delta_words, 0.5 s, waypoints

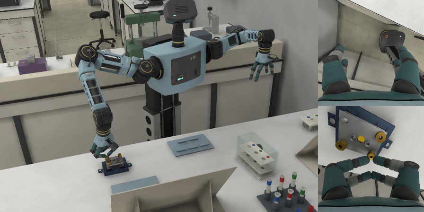R -284 936 1259, -9 99 10, -77 0 -63, 5, tips 19 -10 109, 19 11 109, -19 6 107, -19 -5 107. L 535 777 1733, 0 100 0, -81 0 -59, 112, tips 19 66 131, 19 -66 131, -19 -66 131, -19 66 131. Base. Camera 988, -2 48 88, 100 4 0

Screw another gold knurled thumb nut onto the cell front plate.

R right 25 away 1 cw 77 close 5t500506496i500491494m500495497r500505496 L right 0 tipaway 0 B500500500
